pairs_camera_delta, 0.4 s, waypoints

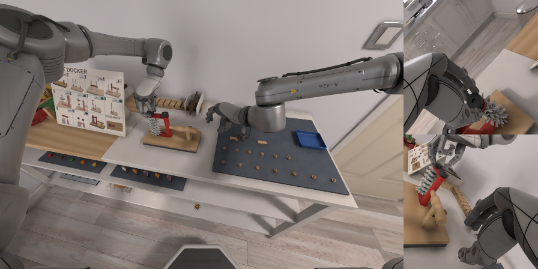R 53 -40 591, -28 41 87, -62 -77 16, 40, tips 14 23 134, 26 79 135, 7 79 136, -11 43 71. L -218 -97 610, 1 69 72, 48 -63 60, 22, tips 15 -31 134, 26 -70 136, 7 -68 135, -11 -47 61. Base. Head 0 46. Camera 531, 0 -70 -72

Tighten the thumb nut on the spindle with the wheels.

R: position x=-1 y=+0 z=+0 grip=+1 thumb thumb_x=+0 thumb_y=-1 thumb_z=+0 ring ring_x=+0 ring_y=+0 ring_z=+0 | L: position x=-1 y=+0 z=+0 rotation rx=+0.1 ry=+23.9 rz=+25.0 grip=-14 thumb thumb_x=-1 thumb_y=-14 thumb_z=-4 index index_x=-2 index_y=+8 index_z=-2 middle middle_x=+0 middle_y=+4 middle_z=-2 ring ring_x=+0 ring_y=+1 ring_z=+0 | base forward=+0 left=+0 turn_left=+0.0 | head pan=+0.1 tilt=+0.0
